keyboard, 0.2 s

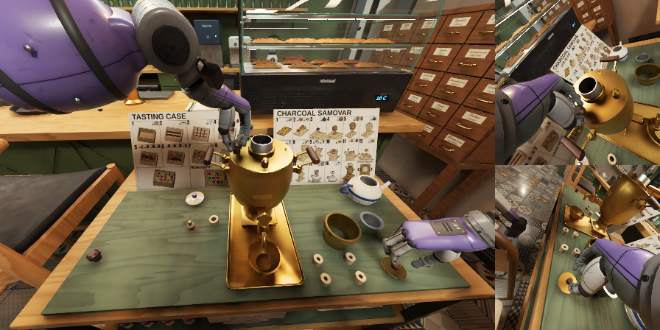R 370 409 173, 0 100 0, -94 0 33, 28, tips 15 26 124, 23 68 125, 6 68 126, -10 40 66. L -28 191 338, 0 100 0, -63 0 -78, 19, tips 16 -30 124, 24 -65 125, 6 -63 125, -10 -42 57. Base. Head -8 37. Camera 479, 0 60 80, 100 0 0

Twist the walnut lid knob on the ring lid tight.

L> x15 ring -1 -1 -1
